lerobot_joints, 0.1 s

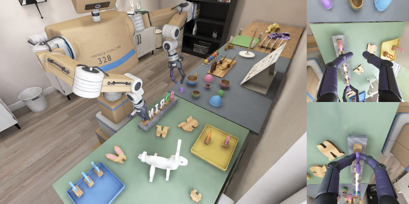R joints 91 6 -118 98 -49 -2 2, 325 -41 848, -4 23 -97, -100 4 5, 4, tips 0 -11 146, 0 10 147. L joints 108 42 -113 133 -71 -19 -3, 370 261 960, 34 -2 -94, 94 -3 34, 23, tips 0 20 146, 0 -20 147. Torso joints 541. Base. Camera 784 -501 1547, -48 58 -66, 78 62 -2
{"right_j1.pos": 90.8, "right_j2.pos": 6.4, "right_j3.pos": -118.1, "right_j4.pos": 98.2, "right_j5.pos": -48.8, "right_j6.pos": -1.8, "right_j7.pos": 2.5, "right_grip.pos": 4, "right_thumb_x.pos": 0.0, "right_thumb_y.pos": -10.8, "right_thumb_z.pos": 145.8, "right_index_x.pos": 0.0, "right_index_y.pos": 10.2, "right_index_z.pos": 147.2, "left_j1.pos": 107.7, "left_j2.pos": 41.5, "left_j3.pos": -113.4, "left_j4.pos": 132.9, "left_j5.pos": -71.4, "left_j6.pos": -18.9, "left_j7.pos": -2.8, "left_grip.pos": 19, "left_thumb_x.pos": 0.0, "left_thumb_y.pos": 20.2, "left_thumb_z.pos": 146.1, "left_index_x.pos": 0.0, "left_index_y.pos": -19.8, "left_index_z.pos": 146.5, "t1.pos": 540.5, "forward.pos": 0.0, "left.pos": 0.0, "turn_left.pos": 0.0}

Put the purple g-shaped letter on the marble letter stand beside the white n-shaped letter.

{"right_j1.pos": 90.7, "right_j2.pos": 6.0, "right_j3.pos": -118.0, "right_j4.pos": 97.8, "right_j5.pos": -48.8, "right_j6.pos": -1.8, "right_j7.pos": 2.5, "right_grip.pos": 0, "right_thumb_x.pos": 0.0, "right_thumb_y.pos": -6.1, "right_thumb_z.pos": 144.1, "right_index_x.pos": 0.0, "right_index_y.pos": 2.9, "right_index_z.pos": 144.6, "left_j1.pos": 107.6, "left_j2.pos": 41.5, "left_j3.pos": -113.4, "left_j4.pos": 132.9, "left_j5.pos": -71.4, "left_j6.pos": -18.9, "left_j7.pos": -2.8, "left_grip.pos": 19, "left_thumb_x.pos": 0.0, "left_thumb_y.pos": 20.6, "left_thumb_z.pos": 145.4, "left_index_x.pos": 0.0, "left_index_y.pos": -20.2, "left_index_z.pos": 146.8, "t1.pos": 540.6, "forward.pos": 0.0, "left.pos": 0.0, "turn_left.pos": 0.0}
